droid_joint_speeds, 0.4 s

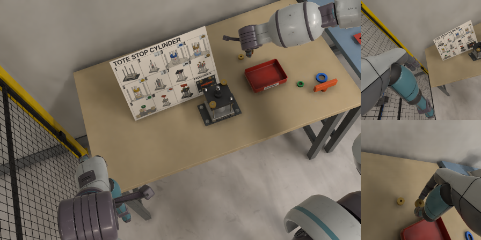R joints 122 30 -117 85 62 -81 118, 859 -203 95, -1 0 -100, 57 -82 0, 11, tips 22 35 153, 24 77 154, 9 56 79. L joints 42 84 43 114 93 -112 22, 434 551 595, 0 0 -100, -100 0 0, 119, tips 21 14 152, 30 -130 154, 6 -130 154. Torso joints 447. Base. Camera 121 444 1350, 44 -14 -89, -52 -85 -12

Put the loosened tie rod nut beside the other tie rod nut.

[-0.14, 0.02, -0.05, -0.17, -0.06, 0.14, 0.01, 1.00, 0.000, 0.000, 0.000, 0.000, 0.000, 0.000, 0.000, 0.000, 0.000, 0.00, -0.01, 0.00, 0.00, 0.00, -0.01, 0.00, 0.00, 0.000, 0.000, 0.000, 0.000, 0.000, 0.000, 0.000, 0.000, 0.000, 0.001, 0.000, 0.000, 0.000]
